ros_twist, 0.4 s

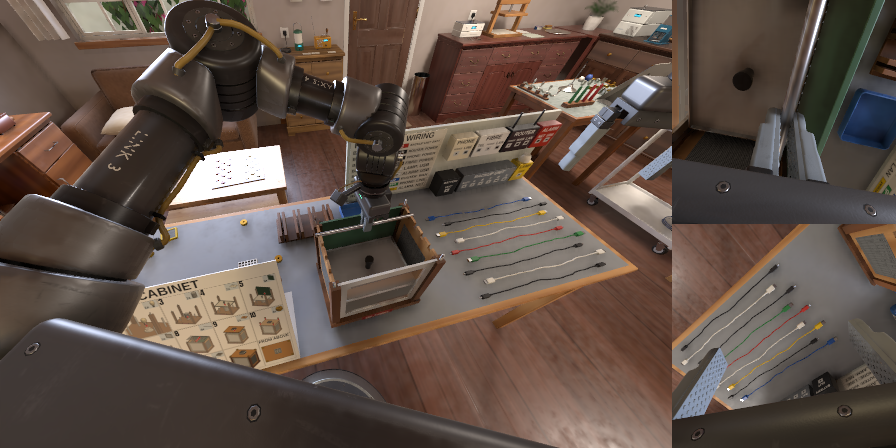R 520 -361 1232, 0 0 -100, 0 100 0, 110. L 507 16 1005, 0 0 -100, 89 46 0, 9. Base. Head 12 50. Camera 126 16 1454, 63 13 -77, 21 -98 0

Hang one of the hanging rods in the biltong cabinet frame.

right_twist: {linear: {x: 0.000, y: 0.000, z: 0.000}, angular: {x: 0.00, y: 0.00, z: 0.00}}
right_gripper: {position: 0.110}
left_twist: {linear: {x: 0.000, y: 0.000, z: -0.007}, angular: {x: 0.00, y: 0.00, z: 0.00}}
left_gripper: {position: 0.000}
cmd_vel: {linear: {x: 0.000, y: 0.000}, angular: {z: 0.000}}
head: {pan: 0.00, tilt: 0.00}
